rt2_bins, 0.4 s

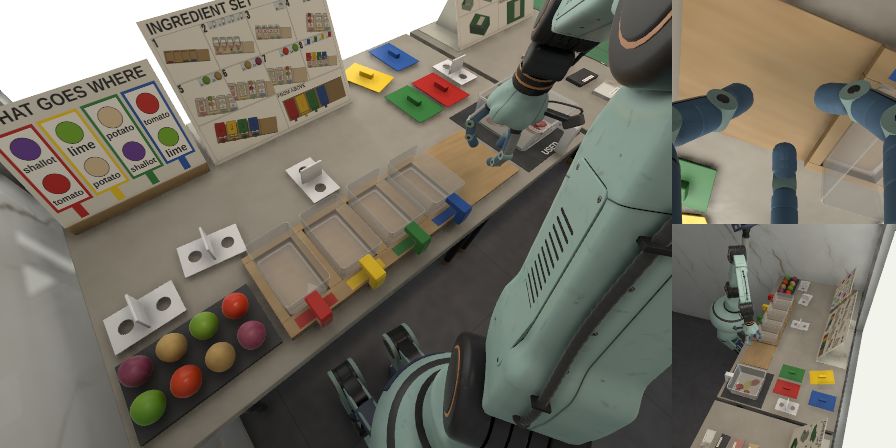R 293 -321 97, 8 -7 -99, 3 100 -7, 45, tips 0 -31 147, 26 15 147, -26 16 146. Base. Head -29 57. Camera 39 177 528, 47 -26 -84, -48 -88 0

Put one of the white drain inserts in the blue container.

0 128 128 128 128 128 128 174 128 128 128 128 128 128 128 128 128 133 110 135 128 128
